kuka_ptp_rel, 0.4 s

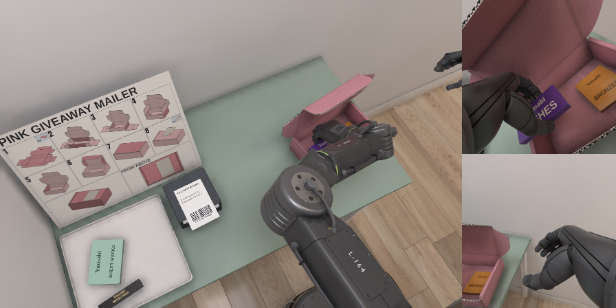R joints 63 83 -72 109 90 -28 42, 529 -308 1001, 14 60 -78, 99 -13 8, 43, tips 13 11 105, 18 66 106, 3 67 106, -10 67 102, -23 68 92. L joints 90 11 -115 93 49 -71 105, 539 -14 874, -1 1 -100, -99 -14 1, 39, tips 13 -12 105, 17 -64 105, 3 -64 105, -11 -64 102, -23 -60 92. Torso joints 728. Base. Camera 270 408 1738, 37 -18 -91, -44 -90 0

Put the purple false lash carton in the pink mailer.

R: PTP_REL {A1 0.01, A2 0.05, A3 0.02, A4 0.03, A5 0.05, A6 -0.01, A7 -0.03}
R: GRIP(42.9)
L: PTP_REL {A1 -6.33, A2 -3.19, A3 -1.09, A4 -7.78, A5 -3.73, A6 3.16, A7 0.38}
L: GRIP(24.1)
